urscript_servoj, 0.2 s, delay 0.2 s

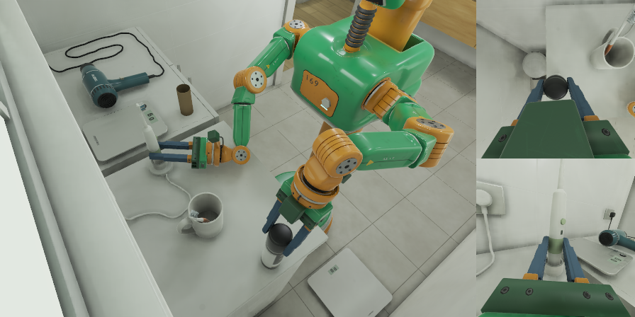R joints 85 -12 -140 51 -154 91 130, 581 -125 77, 83 -55 9, -55 -84 0, 27. L joints 125 38 -112 60 106 -87 24, 488 260 149, 31 2 -95, 8 -100 0, 47. Torso joints 672. Camera 674 368 681, -35 -47 -81, -82 57 3
servoj([1.4828, -0.2134, -2.4449, 0.8857, -2.6908, 1.5869, 2.2691]) # right
rq_move(169) # right
servoj([2.1787, 0.6565, -1.9544, 1.0410, 1.8478, -1.5247, 0.4144]) # left
rq_move(106) # left
set_torso([0.672])

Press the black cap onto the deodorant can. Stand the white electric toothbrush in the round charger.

servoj([1.4799, -0.2093, -2.4458, 0.8880, -2.6947, 1.5804, 2.2794]) # right
rq_move(255) # right
servoj([2.1799, 0.6382, -1.9494, 1.0097, 1.8505, -1.5370, 0.4020]) # left
rq_move(136) # left
